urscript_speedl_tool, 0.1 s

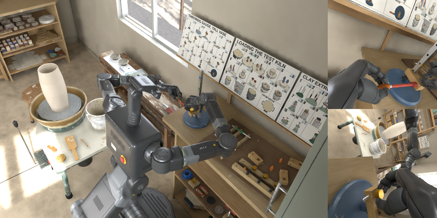R 179 1204 1325, 18 89 41, -92 1 38, 19, tips 15 32 124, 24 67 125, 7 66 125, -10 40 61, -21 39 55. L 95 1230 1457, 47 51 -72, -84 0 -55, 8, tips 16 -36 124, 23 -57 125, 6 -60 126, -10 -43 56, -22 -42 51. Base. Camera 1315, 0 67 74, 100 0 0

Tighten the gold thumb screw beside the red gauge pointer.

speedl(in_tool([0.003, 0.004, -0.001, 0.66, -0.01, 1.22]), a=5) # right
rq_move(245) # right
set_thumb([0.000, 0.000, 0.000]) # right
set_index([0.000, 0.000, 0.000]) # right
set_middle([0.000, 0.000, 0.000]) # right
set_ring([0.001, 0.004, -0.016]) # right
set_little([-0.002, 0.011, -0.013]) # right
speedl(in_tool([0.000, 0.000, 0.000, 0.00, 0.00, 0.00]), a=5) # left
rq_move(255) # left
set_thumb([0.000, 0.000, 0.000]) # left
set_index([0.000, 0.000, 0.000]) # left
set_middle([0.000, 0.000, 0.000]) # left
set_ring([0.000, 0.000, 0.000]) # left
set_little([0.000, 0.000, 0.000]) # left
set_base([0.000, 0.000, 0.00])
